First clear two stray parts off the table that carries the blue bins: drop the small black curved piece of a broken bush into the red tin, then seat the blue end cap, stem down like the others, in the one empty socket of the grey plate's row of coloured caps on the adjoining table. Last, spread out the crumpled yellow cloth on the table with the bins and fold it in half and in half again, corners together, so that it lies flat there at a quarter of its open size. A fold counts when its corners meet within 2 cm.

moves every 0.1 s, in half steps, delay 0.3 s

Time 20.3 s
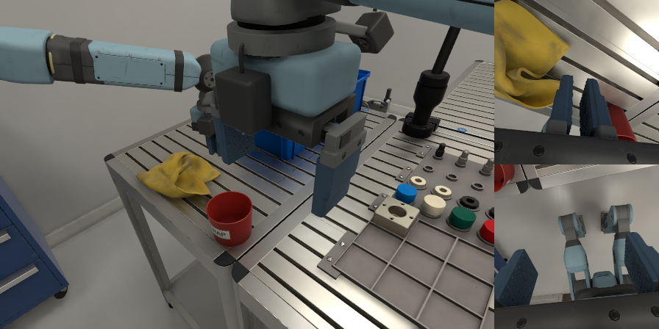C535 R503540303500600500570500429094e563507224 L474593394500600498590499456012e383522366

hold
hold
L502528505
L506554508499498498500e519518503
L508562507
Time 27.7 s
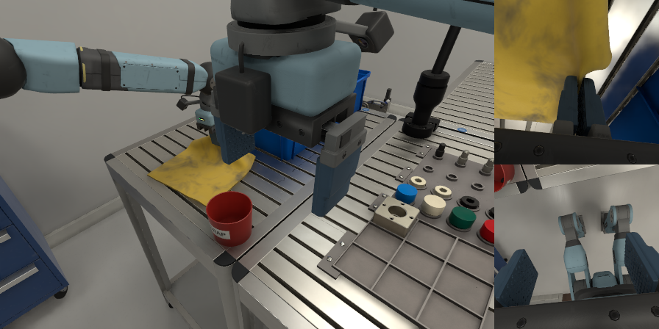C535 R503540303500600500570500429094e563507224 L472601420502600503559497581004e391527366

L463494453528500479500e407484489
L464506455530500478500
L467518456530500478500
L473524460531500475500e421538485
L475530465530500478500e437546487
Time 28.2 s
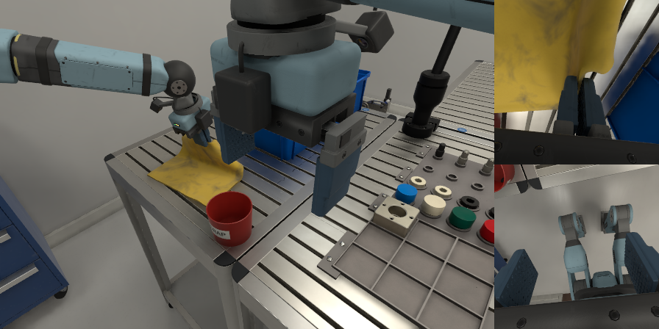C535 R503540303500600500570500429094e563507224 L463594407515596522556473578004e367519365

L479534472525502482500e453542488
L489522485515502489500e473528493
hold
L502500499
hold
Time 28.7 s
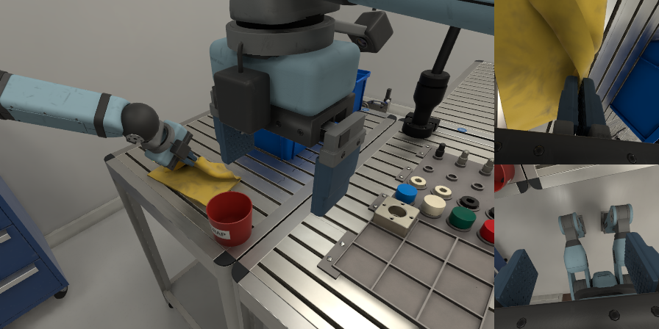C535 R503540303500600500570500429094e563507224 L456601397534581548548441565004e347529361

L500500500
L497502499502500499500
L494508492505500496500
L489514485506500495500
L487518486506500495500
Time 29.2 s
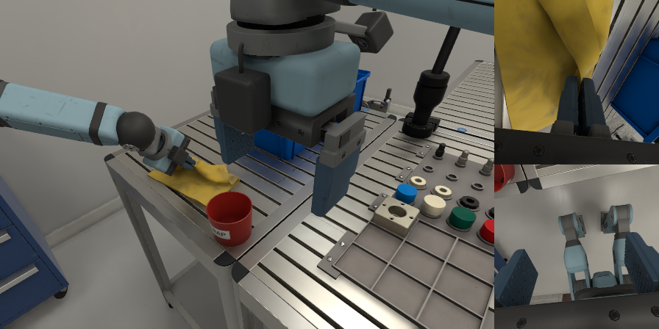C535 R503540303500600500570500429094e563507224 L456601396535580548547440565004e347529361

Re500500500 L490520487506500495500e484526494
L492524488506500495500
L494524492505500496500
L497512497503500497500
L499504498
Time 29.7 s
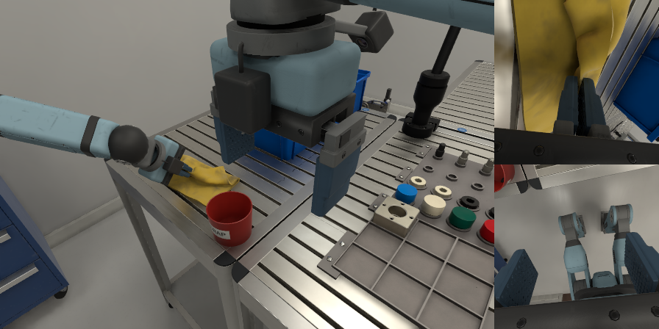C535 R503540303500600500570500429094e563507224 L453605393538576553545435561004e343533359

hold
hold
hold
hold
L497498499500500500510
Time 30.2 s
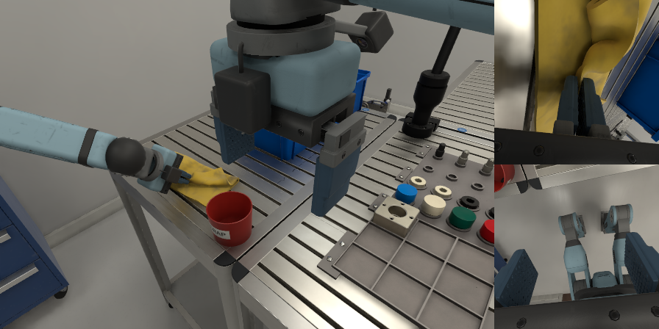C535 R503540303500600500570500429094e563507224 L452608392540574554543433560004e342535359

L497496497500500500520
L496494495
L492494493499500503500
L485492481491500509500
L476490467482502515500
L477486464480510518500
L485480467479520522500
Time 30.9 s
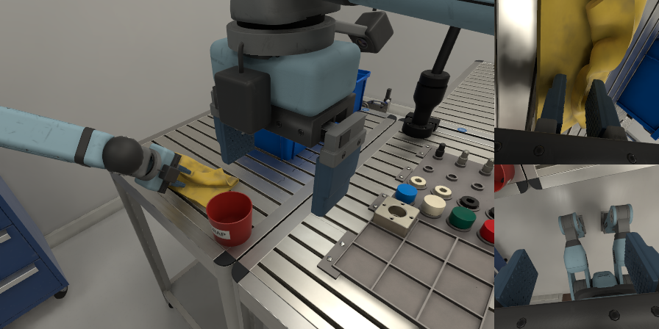C535 R503540303500600500570500429094e563507224 L451607391539575554544433560024e341535358

L502470475479542531500
L516462482479564536500e529468511
L525460487480574538500
L529466491480574538504
L537478494479576531500
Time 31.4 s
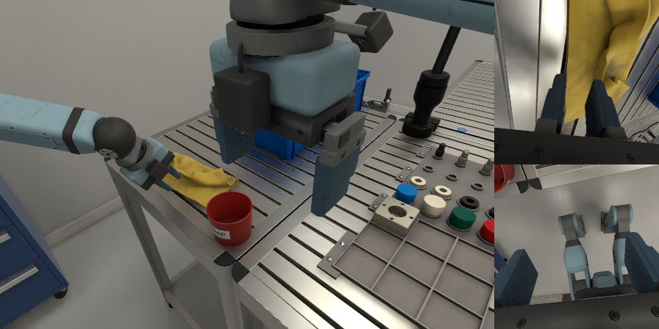C535 R503540303500600500570500429094e563507224 L448601382528591529572459557024e341529358

L544488495476580524508e585486523
L549498497475580522500e593492522
L552500498477580521504e600496518
L553502500477580521500e607500513
L548502500479574521500e609502508
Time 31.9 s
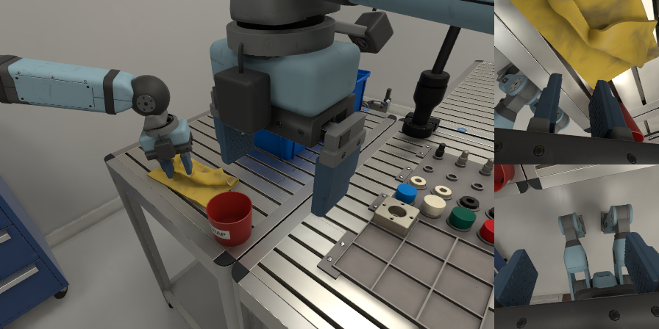C535 R503540303500600500570500429094e563507224 L456595380511599498599489502032e356525363

L529502500488546512500
L509500500497516503500
hold
hold
L500504515503532492500
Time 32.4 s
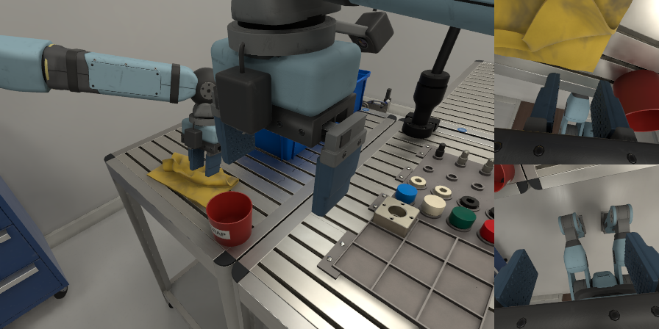C535 R503540303500600500570500429094e563507224 L469595380485597479581500442036e381525366

L502508530504568485500
L502510534505580482500e498504501
L502508534505580482500e491500500
L504506533507578481500e489502500
L504508533507580481497
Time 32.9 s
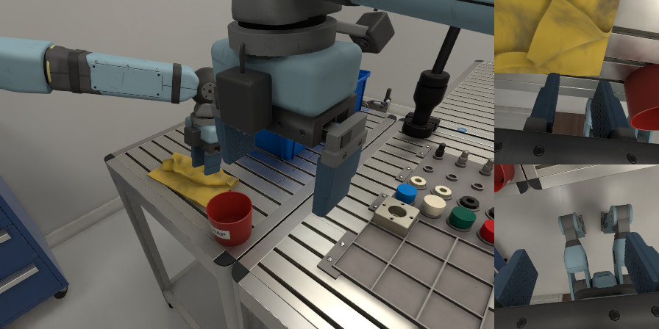C535 R503540303500600500570500429094e563507224 L469596384486598486557496418036e381526367

L506508532506580484497
L505508531506574484500
L502506519504546489500
hold
hold
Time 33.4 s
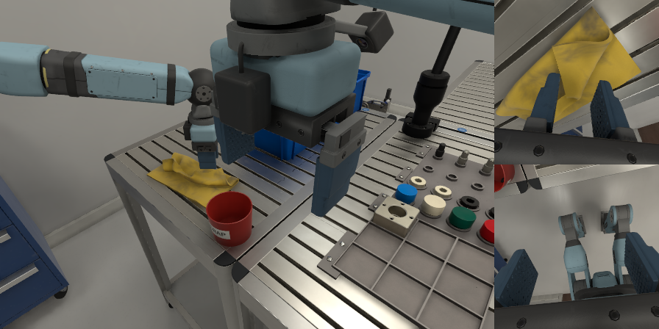C535 R503540303500600500570500429094e563507224 L470598392496600498491497400035e379527367

hold
hold
hold
L511518504500518500503e518502501
L520534506500534500500
L518536505500530500500
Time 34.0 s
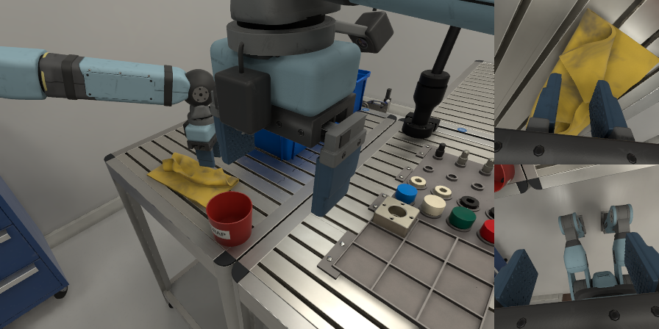C535 R503540303500600500570500429094e563507224 L470598395500600500471500404033e377529367

L509530505500518500500
L503526501500508500500
L502522499500502500488
L500514500
hold
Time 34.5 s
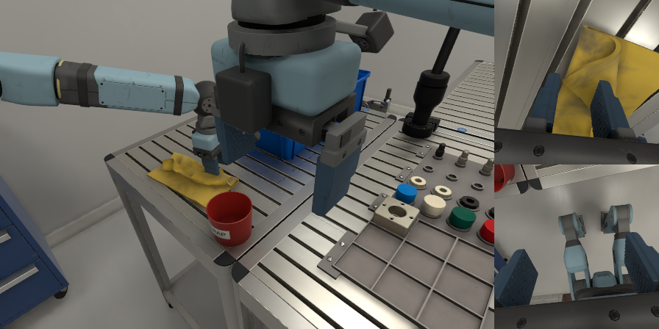C535 R503540303500600500570500429094e563507224 L473606396500600500452500412036e382532367

hold
L500498500500500500490
L500498500500500500490
L500498500500500500497
hold
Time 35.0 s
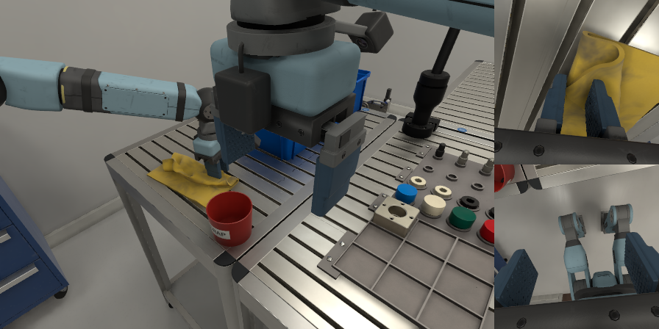C535 R503540303500600500570500429094e563507224 L473609396500600500452500413024e382533367

L500500500500500500495
L500500500500500500495
L500498500
hold
hold
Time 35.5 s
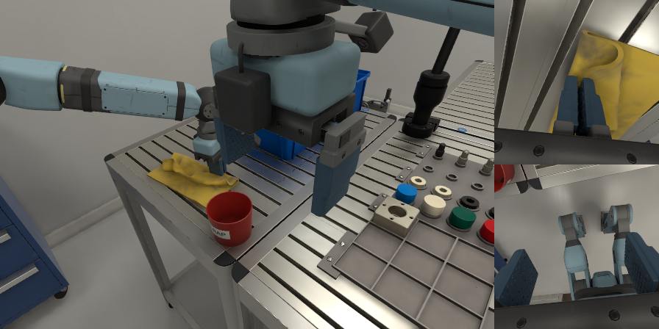C535 R503540303500600500570500429094e563507224 L473608396500600500451500413004e382533367

hold
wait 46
L497482493502496499500
L494464483502492499500
L492462473506484493500e469474499
L491472465509476487500
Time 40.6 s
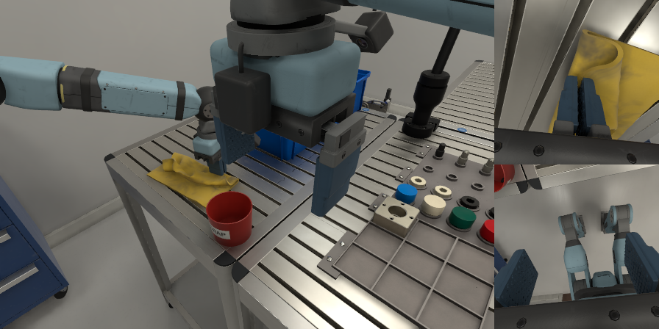C535 R503540303500600500570500429094e563507224 L473608396500600500452500412004e382533367

L489482461511470486500
L491492460512468483500
L491502460513470481500
L492510462514472483500
L492516464514470483500
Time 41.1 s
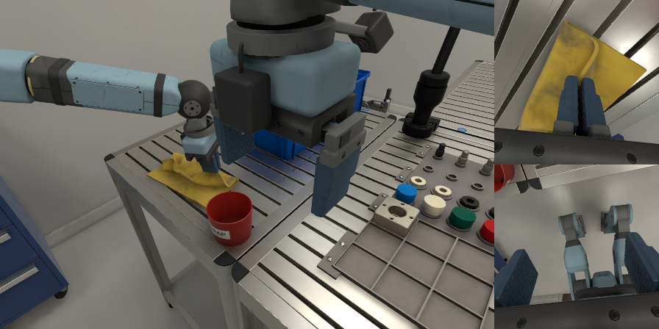C535 R503540303500600500570500429094e563507224 L471600387509599509472511405004e373528366

L493516466512472483500
L495510480506484489500
hold
L500500500
hold
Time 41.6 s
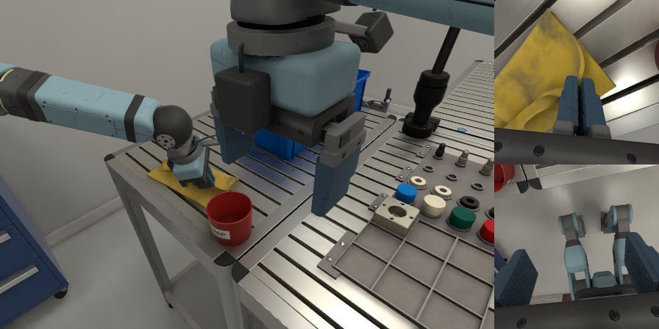C535 R503540303500600500570500429094e563507224 L469603377520595526501526403004e364530365

L499502498502500499500
L495508494506504499500
L492514488510508498500
L491516484511510495500
L492518486509510496500
L495520489505506498500e496502500
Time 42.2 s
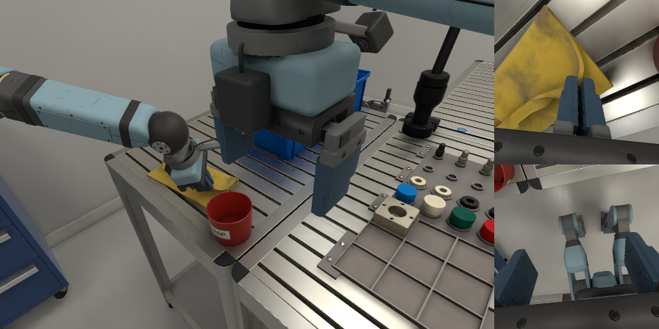C535 R503540303500600500570500429094e563507224 L468605376522593529499530405004e363531365

L499520492
L501512493
L499506498
hold
hold
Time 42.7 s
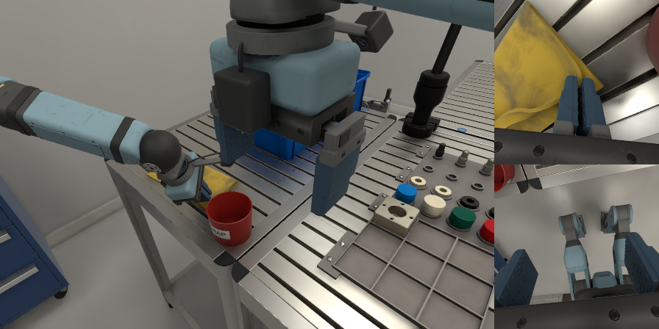C535 R503540303500600500570500429094e563507224 L467609373526591532495534406004e361532365

L501498497500500500506
L500496496500500500514
L499496494
L499494492498500501500
L498484481491502504500
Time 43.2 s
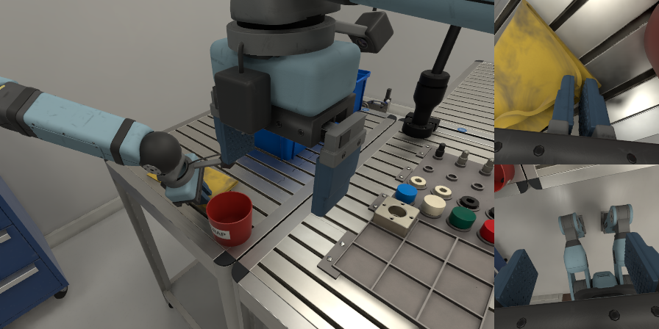C535 R503540303500600500570500429094e563507224 L467609373526591532495534406018e361532365

L496470476484506507500
L486458493480510514500
L474450516479514521500
L462450537481518526500
L455456556486522526506
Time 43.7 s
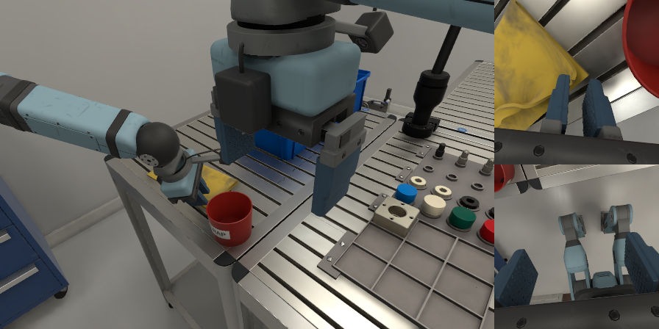C535 R503540303500600500570500429094e563507224 L466604369523595523491526404018e361531365

L446472575492526526500e487482495
L440488586497530523510e489486496
L440494591501530522500e488496497
L441498593501530522505e497496499
L440498595502530523500
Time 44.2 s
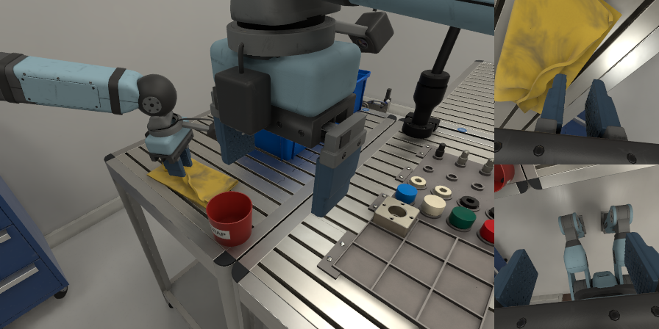C535 R503540303500600500570500429094e563507224 L452593385501600508464508407029e356525363

L444496589503528521500
L465498553503518512500
L486500517
L499500503
L501500502501500502500
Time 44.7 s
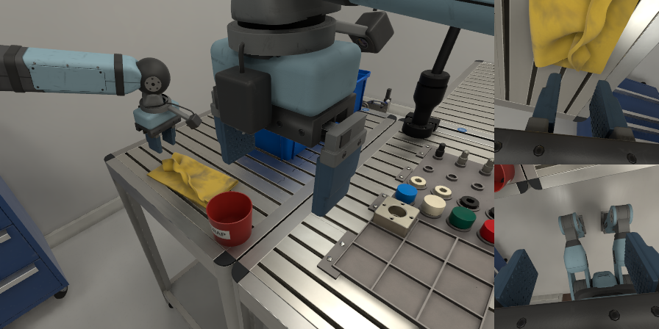C535 R503540303500600500570500429094e563507224 L437592407486599510441500419034e355524363

hold
L500502500
hold
hold
L505512498497478493500
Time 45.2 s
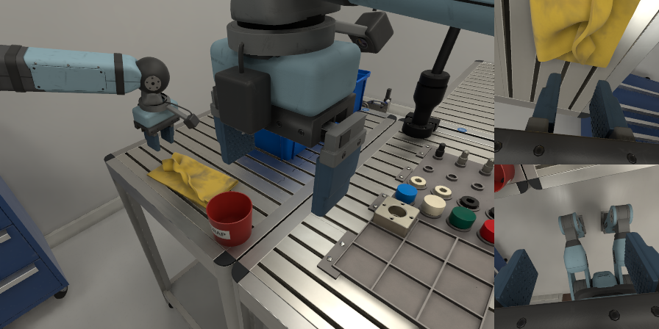C535 R503540303500600500570500429094e563507224 L437593407485598510441500419034e355524363

L508524494495456485500
L508530494495450485500e498510501
L508528494495450485503e498508501
L510528493493454485500e495508498
L509528496494462487500
L506528499499478492500
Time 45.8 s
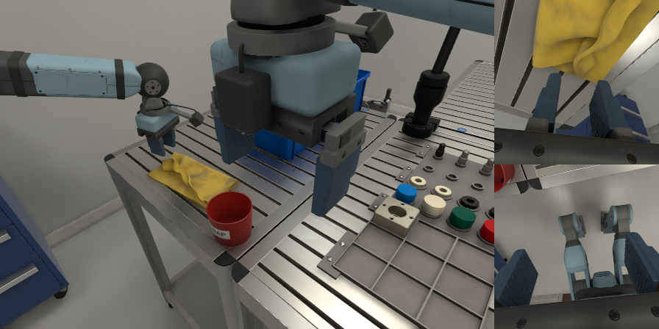C535 R503540303500600500570500429094e563507224 L438597407492600505464501407034e355526363

L500528500
L499532498
L500530500500500500487
L500518500
hold
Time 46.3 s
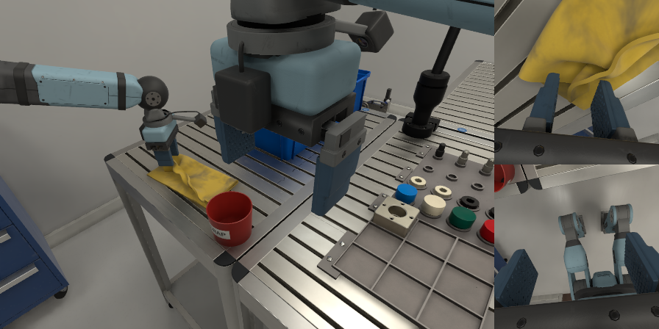C535 R503539303500600500570500429094e563508224 L440605406500600500491500400037e354529363

hold
L500498500500500500490
L500500500500500500490
L500500500500500500497
hold
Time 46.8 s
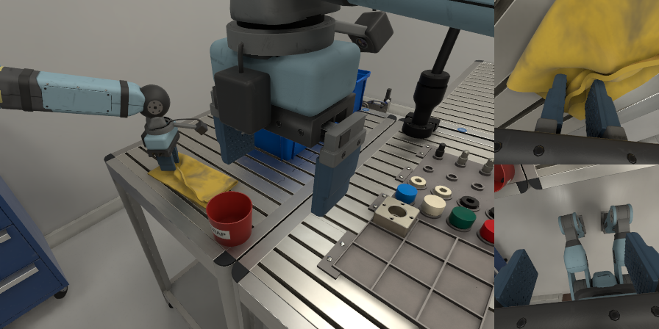C535 R503540303500600500570500429094e563508224 L440609406500600500491500400015e355531363

L500500500500500500495
L500500500500500500495
hold
hold
hold
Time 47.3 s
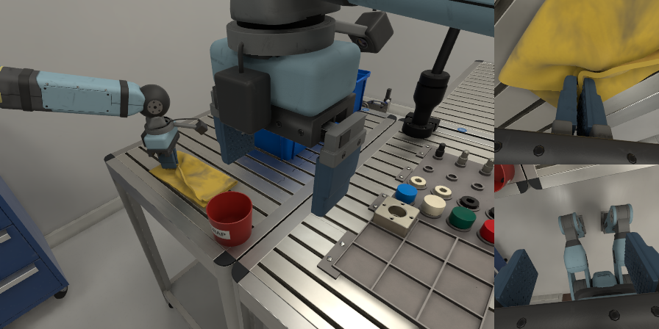C535 R503540303500600500570500429094e563508224 L440609406500600500491500400006e355531363

L500500500500500500490
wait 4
L493488499514504498500
L486478498530510498500
L483480497535514495500
L482490499536516492500
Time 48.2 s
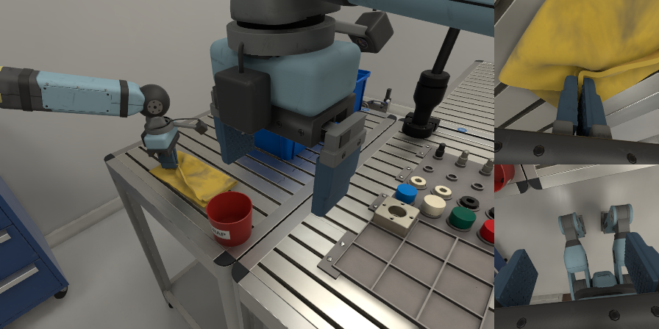C535 R503540303500600500570500429094e563508224 L440608405500600500491500400005e355531363

L481500502537516490500
L481504502536516488500e450504481
L481504502537518490500e452506480
L481504502539518489500e455508479
L480506500539518489500
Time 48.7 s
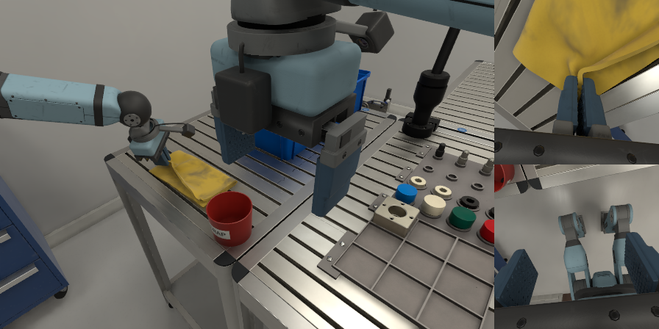C535 R503540303500600500570500429094e563507224 L435605405509593535479536409004e340531358

L484502498534518489500
L488500499521512493500
hold
hold
hold
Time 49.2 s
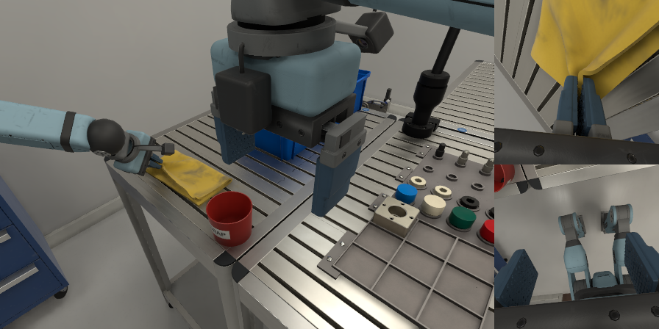C535 R503540303500600500570500429094e563507224 L431606405524577559471564429004e330533353

hold
L494500505505512498500
L487502510511524495500
L484506509513528494500
L486508508512526492500
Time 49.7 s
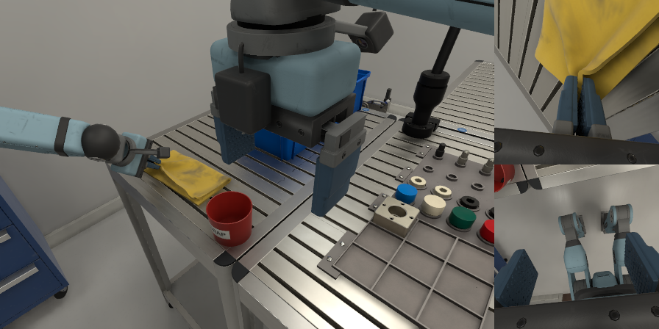C535 R503540303500600500570500429094e563507224 L430606405526575561471566431004e329533352

L490512507510520493500
L493514503508514494500
L496510502505508496500
hold
hold
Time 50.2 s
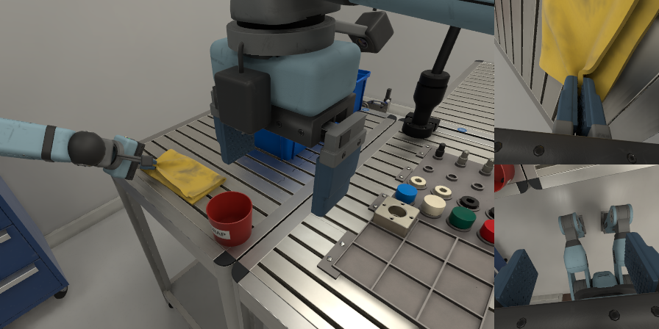C535 R503540303500600500570500429094e563507224 L427608408544566561461575446004e322535348

hold
L499498498500500500510
L499494498501500502512
L499494498499498503500
L497494497496498502509
L491488489494496505500
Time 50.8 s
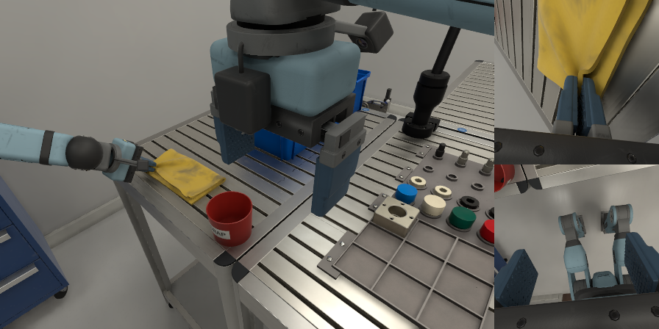C535 R503540303500600500570500429094e563507224 L426609408547565560460576449004e321535347

L482482480489492509500
L482476480482484513500
L484474485475474513500
L491474495468456517500
L496472506461440520500e556478536
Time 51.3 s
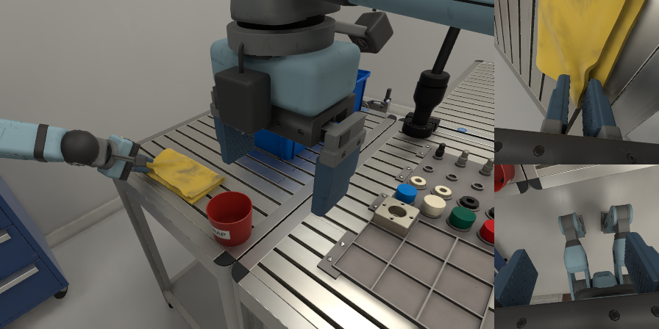C535 R503540303500600500570500429094e563507224 L424606405542570558459572444017e319534346

L500472511459432521500e573472544
L505476511459430521505
L508484514460428514500
L513490518465426505512
L514498522469424499500
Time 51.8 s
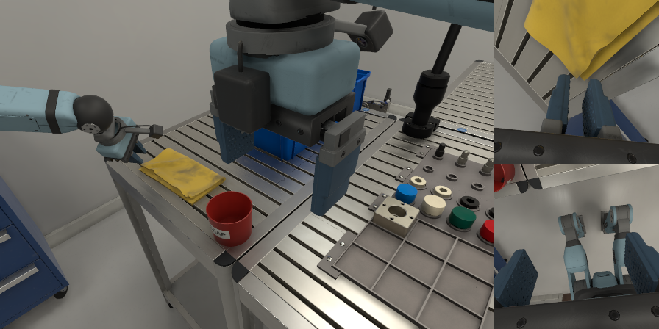C535 R503540303500600500570500429094e563507224 L421598404506590543483543411018e328530352

L517504523471424498507e561494523
L520506524471424498500e563498522
L521504523471428498500e557504518
L513504514482456499500
hold
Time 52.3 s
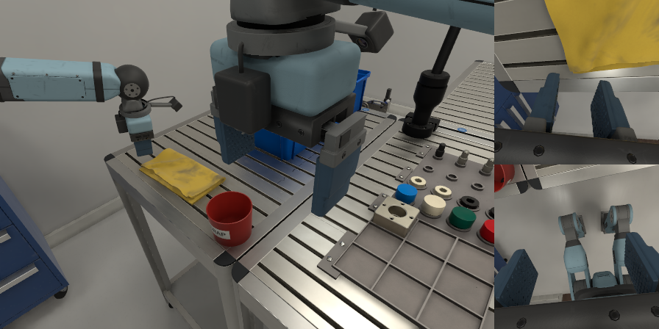C535 R503540303500600500570500429094e563507224 L425596409485599505547512413036e346527360

hold
hold
L531500471500500500500
L563502441
L575502429498500501500e535498509
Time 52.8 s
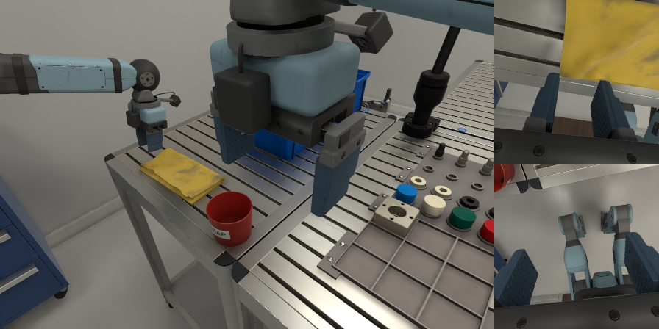C535 R503540303500600500570500429094e563507224 L428597412487598487574501433036e354528363

L574502430e541490508
L573504429498498501500
L572502432
L574500431
L567502435497500499500
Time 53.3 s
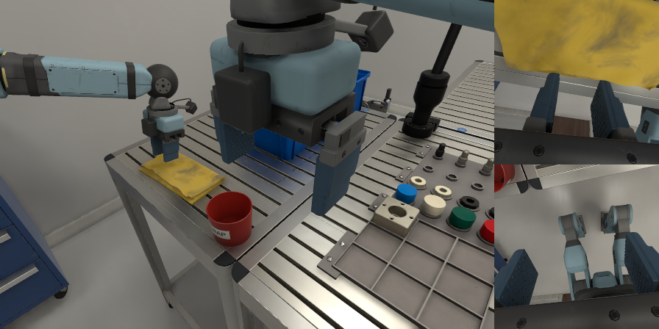C535 R503540303500600500570500429094e563507224 L443598398487598486574500433036e361527364

L541502460
L514502487
Le504490500
L498500501
hold
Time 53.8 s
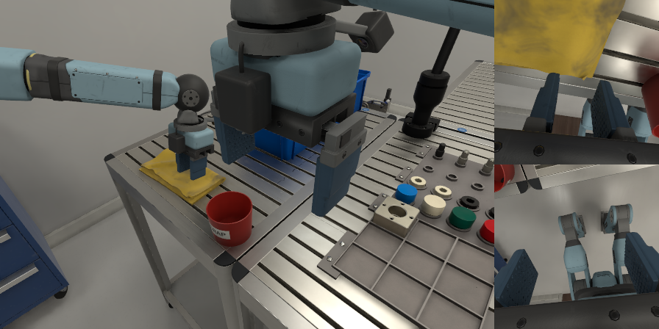C535 R503540303500600500570500429094e563508224 L460598382487598485575500434036e372528366

L496504502502500499500
L488520512509498491500
L477536521518498485500
L473542523519498483500
L479540516517500484500
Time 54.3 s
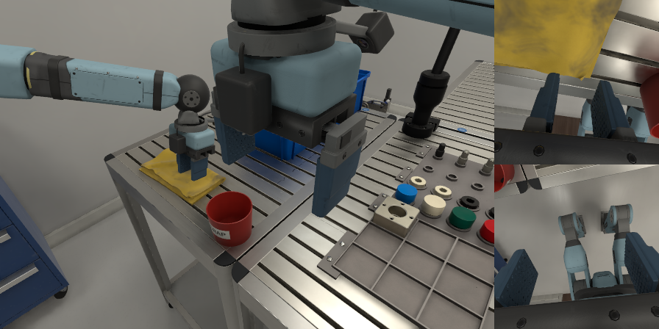C535 R503540303500600500570500429094e563507224 L460599382488598486575500434036e371527366

L487532499511500491500
L495520485
L500510476
L499504474
L499502474
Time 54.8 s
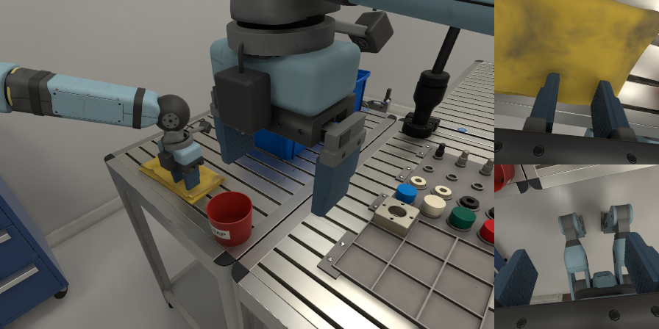C535 R503540303500600500570500429094e563507224 L455608386500600500576500435036e362531365

L499502478
L500506485
L501508493
L502494499
L502478504498500501497
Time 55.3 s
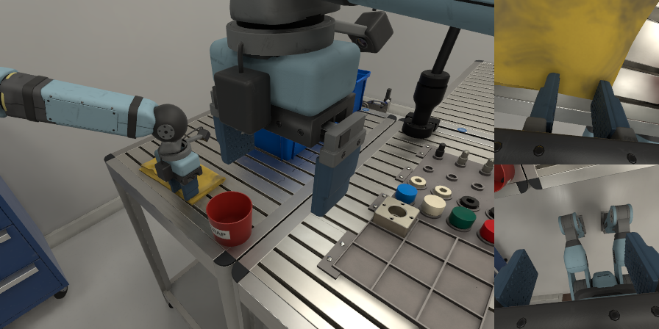C535 R503540303500600500570500429094e563507224 L455610379500600500576500435036e361531365

L512476512
L524480520497500503500
L531484525494500505500e540488506
L531488525494500505500
L518492516
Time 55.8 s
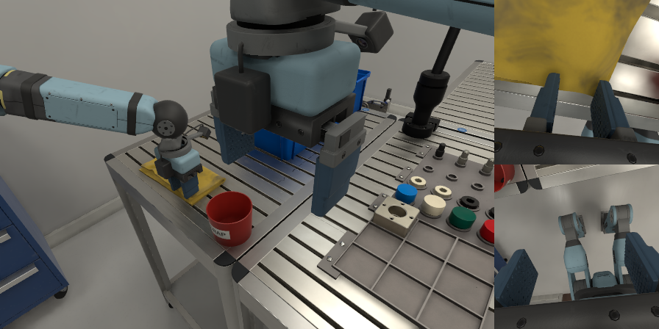C535 R503540303500600500570500429094e563507224 L456607379500600499576500435033e362531365

hold
hold
hold
L503520497505500498500
L504536494510500493500
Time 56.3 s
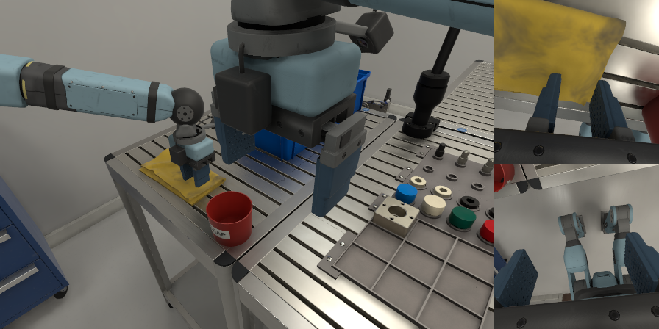C535 R503540303500600500570500429094e563507224 L461605384497600495576500435033e370529366

L502536495
L499526498
hold
L500504500
L500506500500500500493
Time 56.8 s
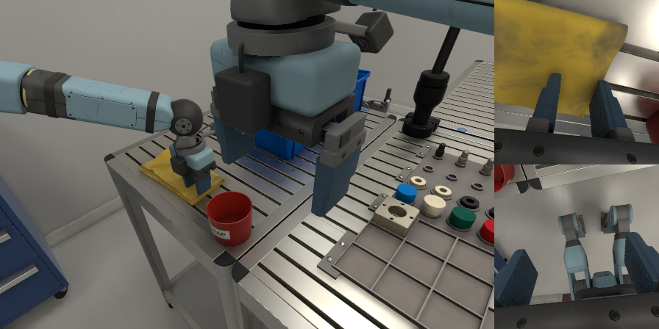C535 R503540303500600500570500429094e563507224 L462610383500600500576500435033e369531366

hold
hold
hold
L500504500500500500492
hold
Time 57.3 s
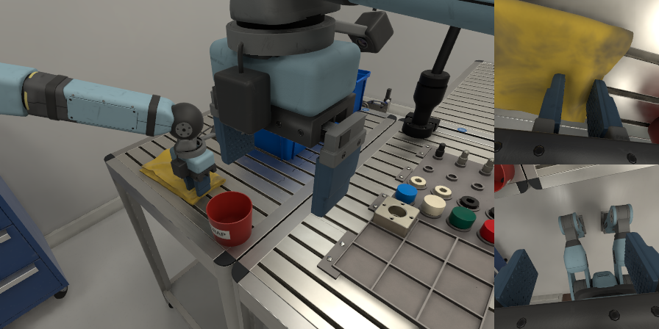C535 R503540303500600500570500429094e563507224 L462611383500600500576500435027e369532366

hold
L498506501500500500492
hold
hold
L500504500498500501495
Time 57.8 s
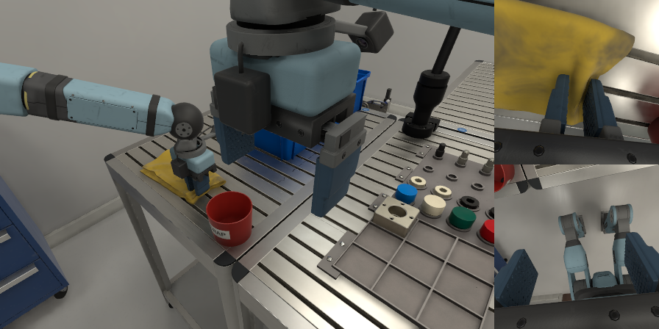C535 R503540303500600500570500429094e563507224 L462611383500600501576501435019e369532366

hold
hold
hold
L495484502500500500497
L492462506499500498500
